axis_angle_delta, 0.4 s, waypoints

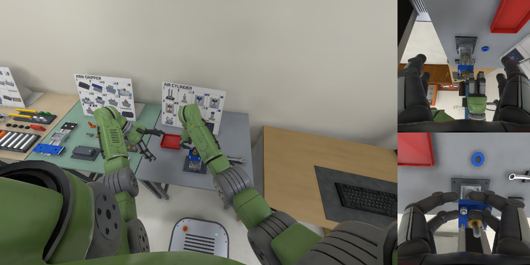R 501 106 153, 0 0 -100, 6 -100 0, 15, tips 18 -16 131, 18 15 130, -18 16 131, -18 -16 130. L 449 281 201, 0 -65 -76, 100 0 0, 126, tips 18 74 147, 18 -74 147, -18 -74 147, -18 74 147. Base. Camera 106 13 839, 58 8 -81, 14 -99 0

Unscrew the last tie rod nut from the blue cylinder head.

right position: 0.0 0.0 0.0; rotation: -0.18 -0.06 0.98 0.3; gripper: 0.4; thumb: 0.0 0.6 0.0; index: 0.0 -0.5 0.0; middle: 0.0 -0.5 0.0; ring: 0.0 0.5 0.0
left position: 0.0 0.0 0.0; rotation: 0.39 -0.76 -0.52 0.4
base: 0.0 0.0 0.0
